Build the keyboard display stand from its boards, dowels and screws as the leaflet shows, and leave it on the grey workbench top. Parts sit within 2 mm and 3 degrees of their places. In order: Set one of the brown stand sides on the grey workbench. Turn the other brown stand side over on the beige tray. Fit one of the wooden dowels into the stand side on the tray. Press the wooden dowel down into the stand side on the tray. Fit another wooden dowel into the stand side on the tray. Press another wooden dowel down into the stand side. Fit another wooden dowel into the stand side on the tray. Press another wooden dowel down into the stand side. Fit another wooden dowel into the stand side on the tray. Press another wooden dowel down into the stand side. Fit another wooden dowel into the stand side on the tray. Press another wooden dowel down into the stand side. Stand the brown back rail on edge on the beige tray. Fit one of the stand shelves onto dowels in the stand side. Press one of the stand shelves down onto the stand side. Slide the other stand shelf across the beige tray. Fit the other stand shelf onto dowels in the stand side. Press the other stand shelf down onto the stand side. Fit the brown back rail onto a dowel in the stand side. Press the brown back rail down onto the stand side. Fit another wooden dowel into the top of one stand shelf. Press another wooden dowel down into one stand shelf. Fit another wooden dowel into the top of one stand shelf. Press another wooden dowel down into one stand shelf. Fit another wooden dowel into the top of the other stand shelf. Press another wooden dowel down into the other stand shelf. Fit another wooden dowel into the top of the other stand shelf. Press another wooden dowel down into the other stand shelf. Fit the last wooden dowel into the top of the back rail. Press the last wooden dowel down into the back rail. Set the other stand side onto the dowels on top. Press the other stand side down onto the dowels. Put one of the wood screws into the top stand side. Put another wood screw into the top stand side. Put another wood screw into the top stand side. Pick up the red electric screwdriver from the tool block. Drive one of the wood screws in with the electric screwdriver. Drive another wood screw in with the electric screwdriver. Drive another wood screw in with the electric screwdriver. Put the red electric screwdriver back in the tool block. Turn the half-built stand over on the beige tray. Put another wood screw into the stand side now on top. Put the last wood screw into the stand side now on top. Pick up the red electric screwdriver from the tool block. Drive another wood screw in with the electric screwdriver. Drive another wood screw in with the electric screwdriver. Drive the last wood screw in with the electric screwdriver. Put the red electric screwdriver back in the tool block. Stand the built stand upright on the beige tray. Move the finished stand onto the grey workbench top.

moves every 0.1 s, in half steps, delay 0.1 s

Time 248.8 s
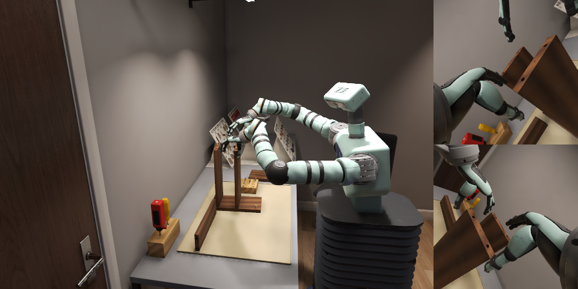C518 R524614630471595488413469463081t512489603i518589604m503589606e612599692 L510632597477596514584527453071t513501605i518420605m504416605e554620509

R550482500500474500500 L464570444496488491500t500496500i500505500m500505500
R552490499501474498500 L464572446495488490500t500496500i500505500m500505500
R552496499501474498500 L461574449495488488500i500505500m500505500
R554502499499472498500 L459574448495486488500t500497500i500505500m500505500
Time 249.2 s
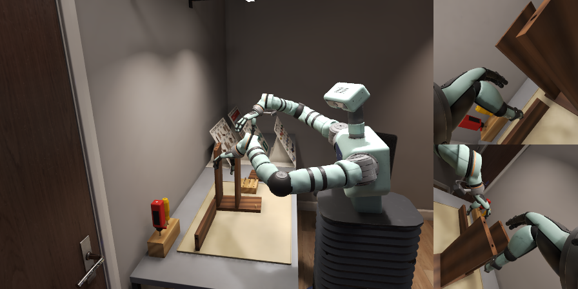C518 R535611630474595483422469446081t512489603i518589604m503589606e618600696 L502648585483598509590519460061t513497605i518425605m504423605e556628503

R557504498499472498500e534504518 L459574448495486488500t500496500i500505500m500505500
R559504498500474500500e531504515 L458572450495488488500i500504500m500505500
R559504498501474498500 L458570450495488490500t500497500m500505500
R559504498501474498500 L459570448495488490500t500497500
